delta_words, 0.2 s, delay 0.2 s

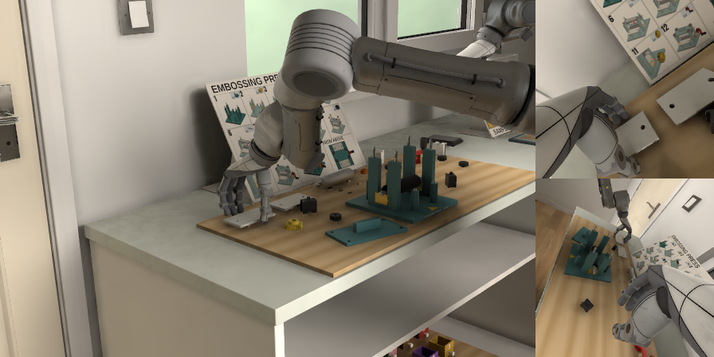R 465 324 1651, 0 100 0, -97 0 -25, 30, tips 15 27 134, 25 74 135, 7 74 135, -11 75 131. L -52 491 1384, 0 100 0, 70 0 -71, 70, tips 12 -8 134, 25 -94 135, 7 -94 135, -12 -94 131. Base. Camera 1281, -1 29 96, 100 3 0

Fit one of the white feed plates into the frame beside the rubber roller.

R right 0 open 1t500500500i500500500m500501500 L right 1 down 3 tipaway 0 close 7t501495500i500505500m500505500r500505500 B500500500
